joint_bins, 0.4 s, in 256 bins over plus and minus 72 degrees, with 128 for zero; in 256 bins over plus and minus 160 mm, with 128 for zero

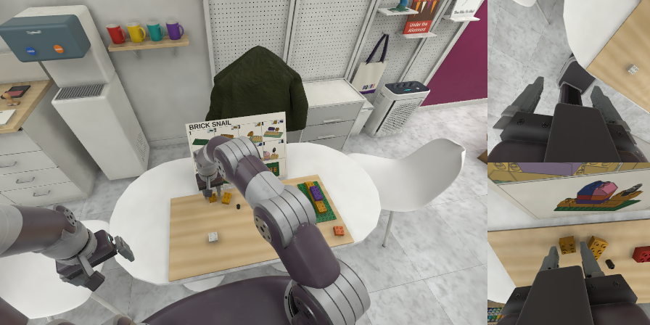R joints -19 61 13 63 0 43 16, 544 -22 51, 0 0 -100, 5 -100 0, 44. L joints 20 -7 18 137 0 32 -1, 265 264 238, 0 0 -100, 34 -94 0, 94. Torso joints 673. Base. Camera 18 -19 817, 64 -17 -75, -25 -97 0

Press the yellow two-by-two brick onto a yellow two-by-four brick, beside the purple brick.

128 133 128 124 128 126 128 58 128 128 128 128 128 128 128 255 128 128 128 128
